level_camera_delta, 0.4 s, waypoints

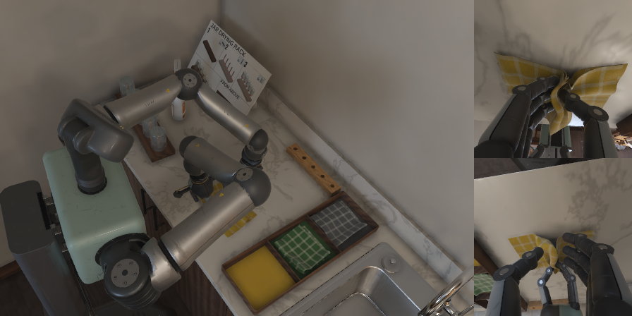R -10 1323 915, 14 99 10, -54 -1 84, 30, tips 0 -25 145, 23 24 147, 0 23 146, -23 24 147. L 83 1383 985, -29 94 -16, 53 2 -85, 3, tips 0 17 144, 23 1 145, 0 -4 147, -23 3 145. Base. Camera 2320, 6 76 64, 100 -8 0

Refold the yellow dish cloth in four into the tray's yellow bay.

R516503500502499503526t500487500i500513500m500513500r500513500 L500500500500500500497t500496499i500501500m500504499r500500500 B500500500
